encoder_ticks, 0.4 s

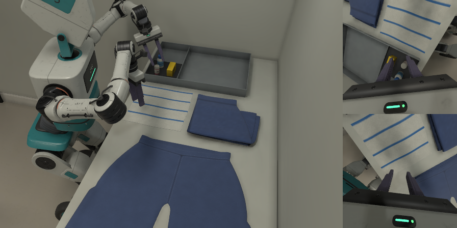R joints 113 26 -83 115 -71 99 50, 355 -71 119, 13 -4 -99, 65 -75 11, 46. L joints 112 61 -82 122 -80 94 -8, 420 227 133, 31 -9 -95, -90 -34 -26, 46. Torso joints 193. Base. Camera 539 -1089 1009, -3 72 -69, 100 4 1
3337,2341,1106,3354,1242,3173,2612,46,3326,2740,1111,3433,1143,3117,1954,46,193,0,0,2048

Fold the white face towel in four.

3297,2347,1129,3373,1257,3173,2465,42,3316,2645,1107,3394,1207,3174,1863,42,193,0,0,2048
